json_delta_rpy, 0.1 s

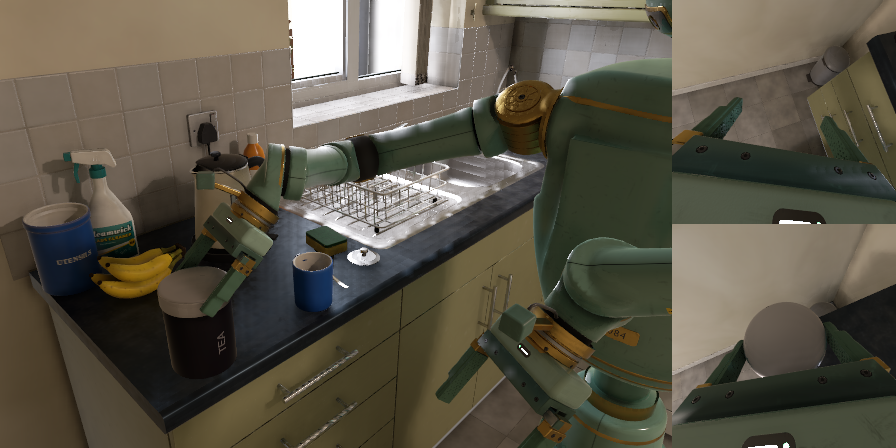R 608 -438 193, 69 -16 -71, -22 -98 0, 103. L 518 -35 148, 52 -30 -80, -49 -87 1, 110. Camera 917 150 592, -64 -64 -43, -70 71 0

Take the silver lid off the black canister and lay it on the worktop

{"right": {"position": {"x": -1.5, "y": 23.0, "z": 3.9}, "rotation": {"roll": 0.0, "pitch": 0.0, "yaw": 3.2}, "grip": 0.85}, "left": {"position": {"x": 8.3, "y": -8.4, "z": -2.9}, "rotation": {"roll": -2.9, "pitch": -3.8, "yaw": -3.7}}}
